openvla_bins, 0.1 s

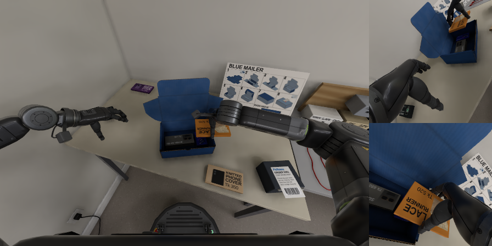R 127 14 622, 0 64 77, 2 -77 64, 96, tips 14 -13 123, 21 101 126, 4 99 125, -13 100 121, -28 97 106. L -301 22 552, 15 52 84, -69 67 -29, 96, tips 15 13 123, 21 -104 125, 4 -106 125, -13 -106 121, -28 -105 102. Base. Head 0 49. Camera 1410, 0 -64 -76

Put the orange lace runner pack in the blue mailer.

106 131 126 130 125 124 220 128 128 128 128 128 128 128 128 128 128 128 128 128 128 128 128 128 128 128 128 128 255 128 128 128 128 128 128 128 128 128 128 128 128 128 128 128 128 128 128 128 128
